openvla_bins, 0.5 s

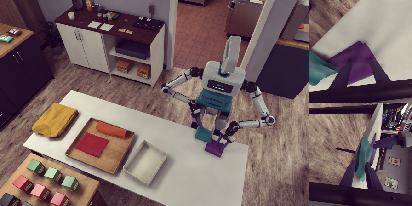R 441 234 2016, 29 92 -27, 11 -31 -94, 30. L 572 387 1888, -31 78 55, 62 60 -50, 54. Base. Camera 1721, -1 -64 -77

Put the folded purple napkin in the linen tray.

129 121 120 128 128 128 67 128 128 128 128 128 128 108 128 128 128
